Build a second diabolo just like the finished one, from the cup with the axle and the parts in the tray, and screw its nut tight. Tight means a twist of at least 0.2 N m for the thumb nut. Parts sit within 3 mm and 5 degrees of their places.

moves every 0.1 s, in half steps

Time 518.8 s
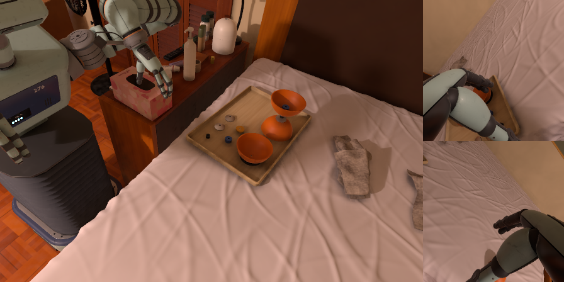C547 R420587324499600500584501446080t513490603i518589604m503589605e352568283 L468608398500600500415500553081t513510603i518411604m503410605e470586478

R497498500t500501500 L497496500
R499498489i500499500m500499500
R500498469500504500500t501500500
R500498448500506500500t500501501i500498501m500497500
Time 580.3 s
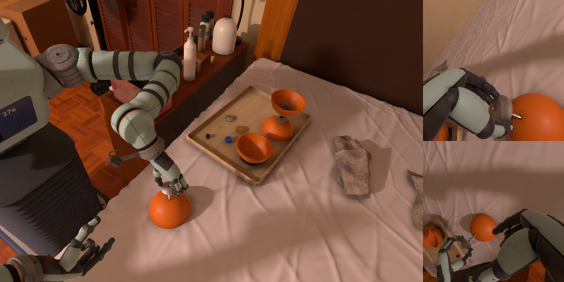C547 R459623300552499585514599492045t513500605i513578606m505537563e365628252 L484644340500600501411500545036t513487604i518439605m503439605e475605425

hold
L497498500
L496500499
L497502500
L499502502
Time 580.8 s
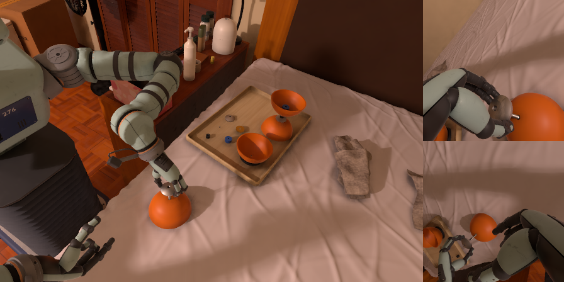C547 R459623300552499585514599492045t513500605i513578606m505537563e365628252 L484645340500600501411500545036t513487604i518439605m503439605e475606424

L499502502
L499504502
L499504502
L499504502
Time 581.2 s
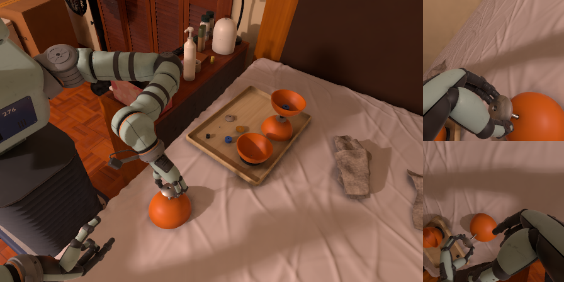C547 R460623300552499585514599492045t513500605i513578606m505537563e365628252 L484646340500600501411500545036t513487604i518439605m503439605e475607424

L499504502
L496504502
hold
L499498502
Lm500504499
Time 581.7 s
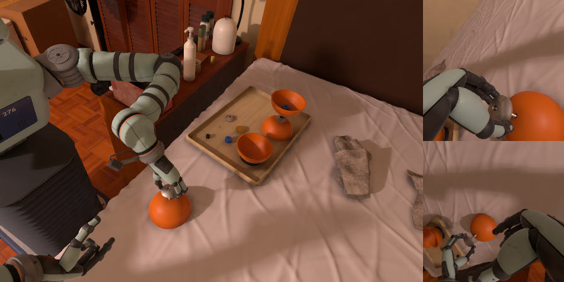C547 R459623300552499585514599492045t513500605i513578606m505537563e365628252 L484648340500600501411500545036t513487604i518438605m503439605e475607424

hold
hold
L499500502
L499504502
L499508502
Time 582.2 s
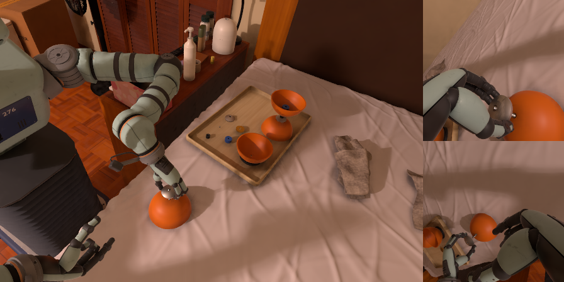C547 R459623300552499585514599492045t513500605i513578606m505537563e365628252 L484649340500600501411500545036t513487604i518438605m503439605e475608425

L499510502
L497514503
L497516503
L497516500
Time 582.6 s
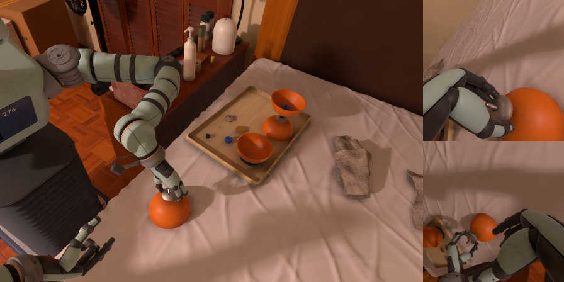C547 R459623300552499585514599492045t513500605i513578606m505537563e365628252 L484653340500600501411500545036t513487604i518438605m503439605e475610425

L497518500
L499516502
L497512500
L497508500
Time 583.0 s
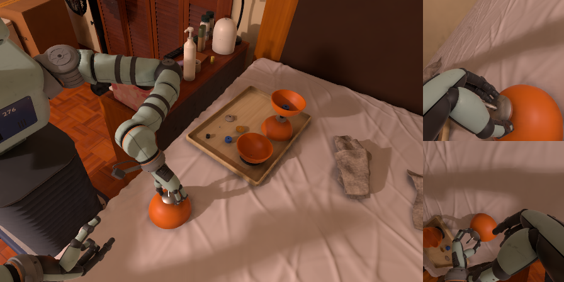C547 R459623300552499585514599492045t513500605i513578606m505537563e365628252 L484657340500600501411500545036t513487604i518438605m503439605e475612425

L499504502
hold
hold
L499500502t501496500i500503500m500502500
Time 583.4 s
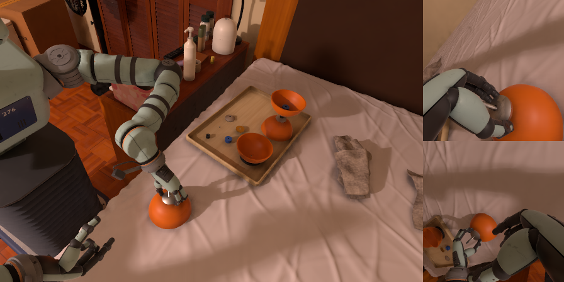C547 R459623300552499585514599492045t513500605i513578606m505537563e365628252 L484657340500600501411500545036t513487604i518439605m503439605e475613425

Lt499500500i500501500m500501500
Lt500501500i500499500m500499500
Lt500501500i500498500m500498500
Lt500502500i500497500m500497500
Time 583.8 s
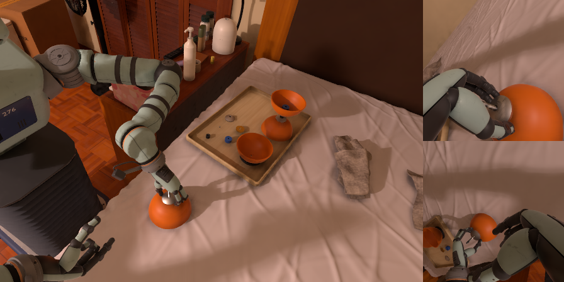C547 R459623300552499585514599492045t513500605i513578606m505537563e365628252 L484657340500600501411500545039t513489604i518437605m503438604e475613425

Lt500503500i500497500m500496501
Lt500507500i500491500m500488501
Lt500504500m500487500
Lm500492500
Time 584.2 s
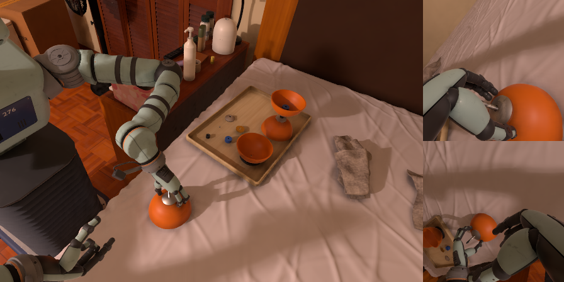C547 R459623300552499585514599492045t513500605i513578606m505537563e365628252 L484657340500600501411500545054t512494604i518429605m503427605e475613425

Li500497500m501498500
hold
hold
L499480502m500501500
L499460502
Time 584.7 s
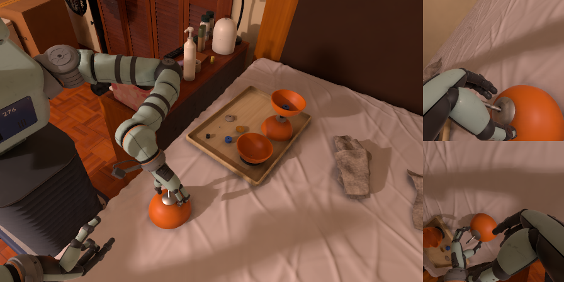C547 R460623300552499585514599492045t513500605i513578606m505537563e365628252 L484655340500600501411500545055t512494604i518427605m504427605e475612425

L499446502
L502436504t500499500
L509434521500496500500t501494500i500503500m500501500
L515440541500492500500t500497500i500502500m500502500
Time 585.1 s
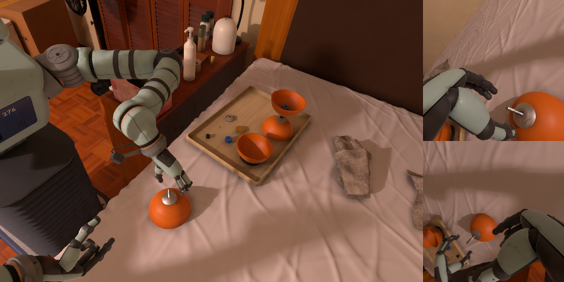C547 R459623299552499585514599492045t513500605i513578606m505537563e365628252 L486642343500600501410500543051t513492604i518428605m504427605e475605426

L520462559500490500500t500496500i500503500
L527486570500490500500t500494500i500505500m500503500
L528500576500492500500t500499500i500501500m500501500
L526506580500492500500t500495500i500503500m500502500
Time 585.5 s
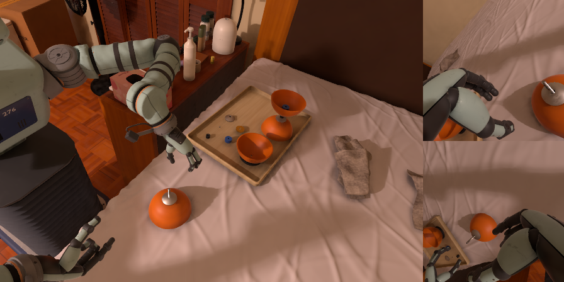C547 R459623300552499585514599492045t513500605i513578606m505537563e365628252 L492640359500600500407500537045t513488604i518432605m504430605e472601440

L524510583500494500500t500501500i500501500m500502500
L523514585502494501500t500499500i500502500m500503500
L524516586502492501500t500498500i500502500m500501500
L528518584500492500500t500494500i500504500m500502500
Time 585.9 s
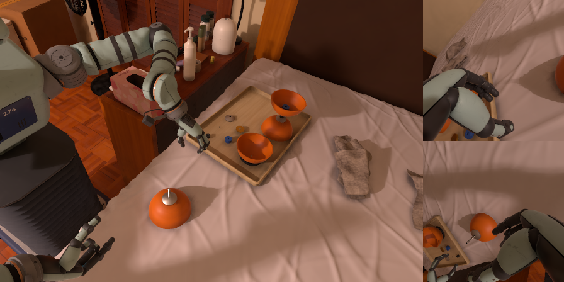C547 R459622300552499585514599492045t513500605i513578606m505537563e365628252 L497643375500600500405500532042t513487604i518433605m504432605e464599458

L530520583500492500500t500499500i500501500m500501500
L528522581501494498500t500496500i500503500m500503500
L525524579501494498500t500501500i500501500m500503500
L523528575500492500500i500502500
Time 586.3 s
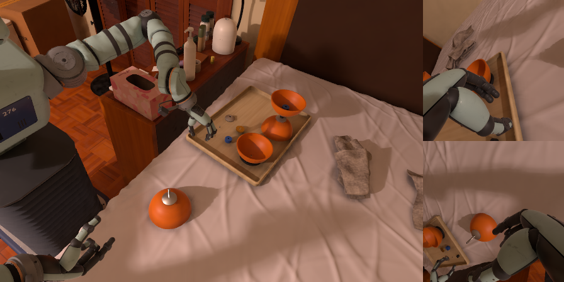C547 R459622300552499585514599492045t513500605i513578606m505537563e365628252 L504649395500600500404500527036t513484604i518436605m504435605e455595470

L524530570502492501500t500498500i500502500m500501500
L525532566502494501500t500499500m500503500
L523536556500494500500t500497500i500502500m500501500
L521536547501494498500t500494499i500504499m500503499
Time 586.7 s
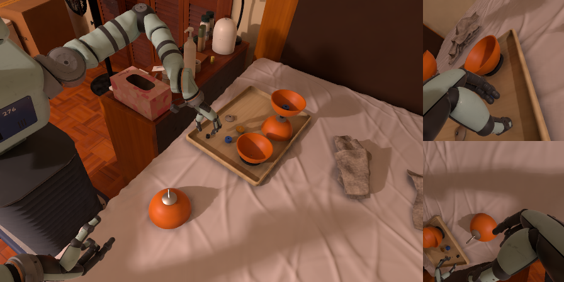C547 R460623300552499585514599492045t513500605i513578606m505537563e365628252 L510658409499600500402499522032t513483605i518438605m504437605e449592475

L514530536501496498500t500499500i500501500m500501500
L509520523t500501500m500501500
L505510512500498500500
Li500499500
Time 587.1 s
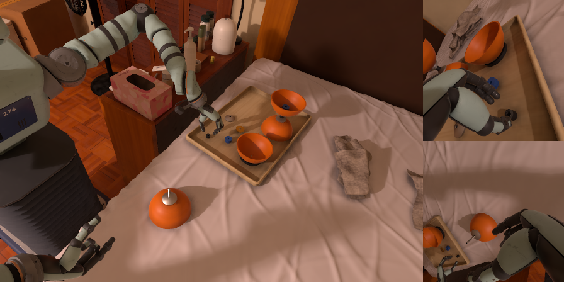C547 R460622300552499585514599492045t513500605i513578606m505537563e365628252 L512662413500600500402499520030t513482604i518439605m504438605e448592475

hold
L496496499
hold
L497500500
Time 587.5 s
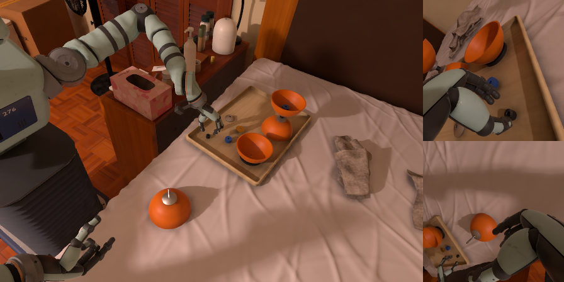C547 R460622300552499585514599492045t513500605i513578606m505537563e365628252 L512662413500600501402499520031t513482604i518439605m504438605e448592475

L496506502
L496512502
L496514502
L499514502
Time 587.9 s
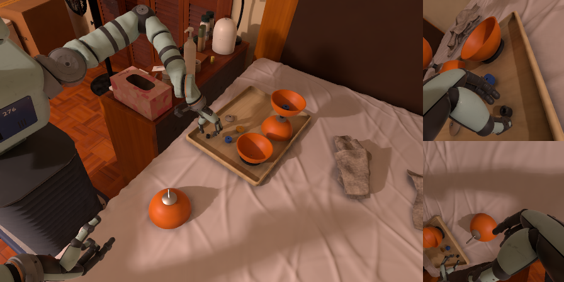C547 R460623300552499585514599492045t513500605i513578606m505537563e365628252 L512665414500600501402499520031t513482604i518439605m504438605e449593475

L497514500
L497510500
L497506500
L497502500
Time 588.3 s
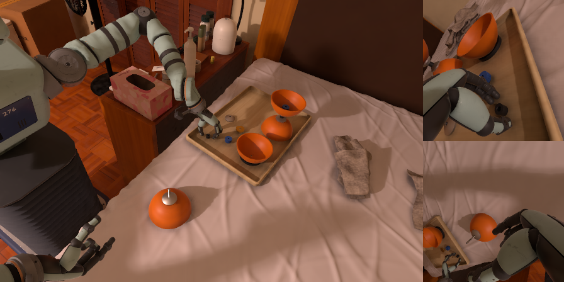C547 R460623300552499585514599492045t513500605i513578606m505537563e365628252 L512669414500600500402499520031t513482604i518439605m504438605e450594475

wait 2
Lt500497500i500502500m500502500
Lt500495500i500505500m500505500
hold
Lt500496500i500505500m500505500
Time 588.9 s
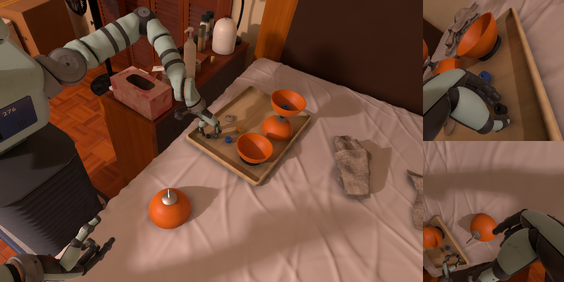C547 R460623300552499585514599492045t513500605i513578606m505537563e365628252 L512669414500600501402499520023t513478604i518443605m504442605e450595475

Lt500496500i500505500m500505500
Lt500496500m500505500
Li500505500m500505500
Lt500496500i500505500m500505500
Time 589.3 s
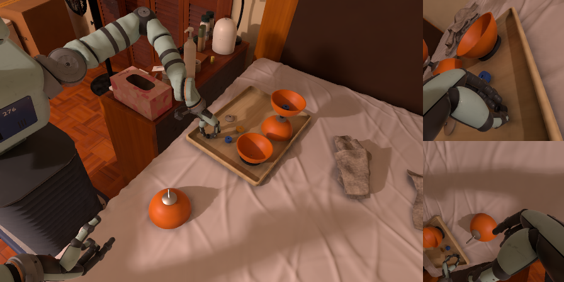C547 R460623300552499585514599492045t513500605i513578606m505537563e365628252 L512669414500600501402499520014t513474604i518448605m504448605e450595475

Lt500496500i500505500m500505500
Lt500498500i500502500m500505500
Lm499500500
Lt500494498i500504498m500501499
Lt501490497i500506498
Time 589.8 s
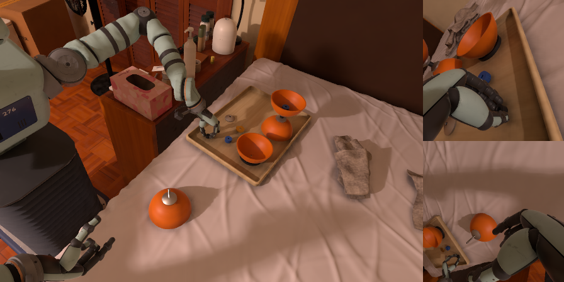C547 R460623300552499585514599492045t513500605i513578606m505537563e365628252 L512669414500600501402499520011t513474605i518450606m503450605e450595475

Lm500502499
Lm500503499
Lt500494499
L497494500t500495499i499504499
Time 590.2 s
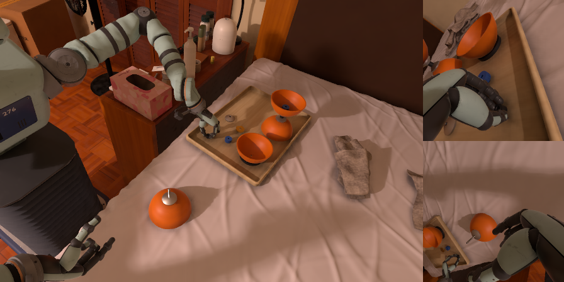C547 R460623300552499585514599492045t513500605i513578606m505537563e365628252 L512669414500600501402499520009t513472604i518451605m503450605e450595475

L497490500
L500486500m500502499
L500482500
L497480500
